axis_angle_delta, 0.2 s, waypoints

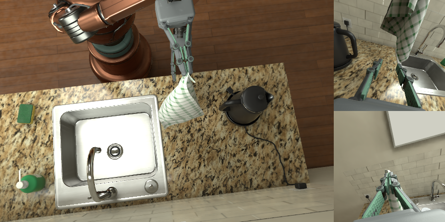R 739 -239 1578, 75 -64 -17, -65 -76 0, 2. L 662 -116 1091, 60 -72 -34, -77 -64 0, 49. Camera 852 -467 2238, -12 16 -98, 79 62 0

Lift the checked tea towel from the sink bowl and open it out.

right position: 0.0 0.0 0.0; rotation: -0.66 -0.02 0.75 0.1; gripper: 0.0
left position: 0.0 0.0 0.0; rotation: 0.83 0.53 -0.15 0.2
